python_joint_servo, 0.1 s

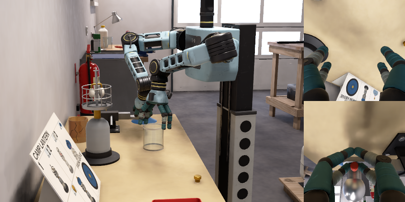R joints 89 24 -125 116 -100 90 -76, 307 -180 81, -8 -51 -85, 99 -15 0, 0, tips 18 -7 130, 19 7 130, -19 14 131, -19 -15 131. L joints 111 68 -127 136 -107 75 -163, 364 250 166, 13 10 -99, -60 80 0, 99, tips 19 58 131, 19 -57 131, -19 -57 132, -19 57 131. Torso joints 724. Base. Camera 783 1776 614, -25 -94 -22, -97 26 0
right.servo_j([1.558, 0.416, -2.177, 2.030, -1.738, 1.565, -1.327])
right.gripper.move(0.000)
right.move_thumb(0.018, -0.007, 0.130)
right.move_index(0.019, 0.007, 0.130)
right.move_middle(-0.019, 0.014, 0.131)
right.move_ring(-0.019, -0.015, 0.131)
left.servo_j([1.937, 1.180, -2.220, 2.376, -1.873, 1.306, -2.843])
left.gripper.move(0.099)
left.move_thumb(0.019, 0.058, 0.131)
left.move_index(0.019, -0.057, 0.131)
left.move_middle(-0.019, -0.057, 0.132)
left.move_ring(-0.019, 0.057, 0.131)
torso.move(0.724)
base.move(0.000, 0.000, 0.000)

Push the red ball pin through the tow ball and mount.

right.servo_j([1.560, 0.423, -2.181, 2.037, -1.743, 1.563, -1.327])
right.move_thumb(0.018, -0.005, 0.130)
right.move_index(0.019, 0.003, 0.129)
right.move_middle(-0.019, 0.008, 0.129)
right.move_ring(-0.019, -0.009, 0.129)
left.move_thumb(0.019, 0.057, 0.131)
left.move_ring(-0.019, 0.058, 0.131)
